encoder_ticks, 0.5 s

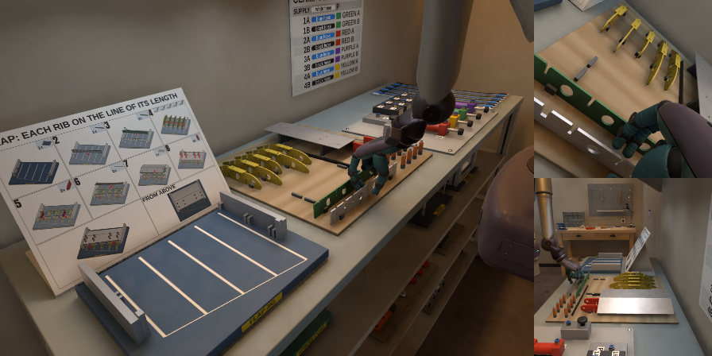R joints 5 39 -17 134 -36 -35 22, 420 -77 37, 0 0 -100, 100 1 0, 25, tips 15 26 124, 24 67 125, 6 66 124, -10 40 66, -22 39 59. Torso joints 759. Base. Camera 76 590 444, 63 -62 -46, -72 -69 -7
2106,2494,1859,3574,1637,1653,2301,25,15,26,124,24,67,125,6,66,124,-10,40,66,-22,39,59,759,0,0,2048

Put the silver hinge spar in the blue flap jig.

2104,2526,1856,3568,1655,1624,2284,28,15,26,124,23,67,125,6,71,126,-10,40,66,-21,39,59,759,0,0,2048
